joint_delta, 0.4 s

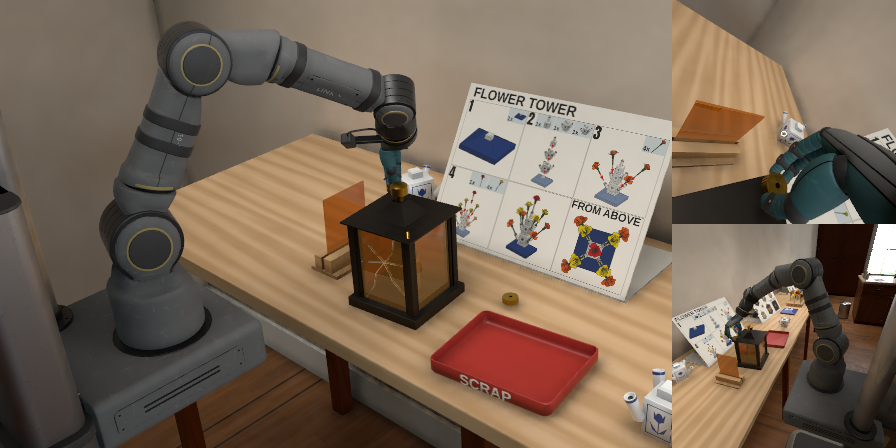R joints 16 20 -3 99 45 53 -90, 511 -48 181, 0 0 -100, 70 71 0, 18, tips 13 23 104, 20 53 106, 5 54 105. Torso joints 595. Base. Camera -400 -1030 793, 55 70 -45, 75 -66 -10

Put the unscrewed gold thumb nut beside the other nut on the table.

R518543513422474604427484t501516495i498489496m500492496 B500500500
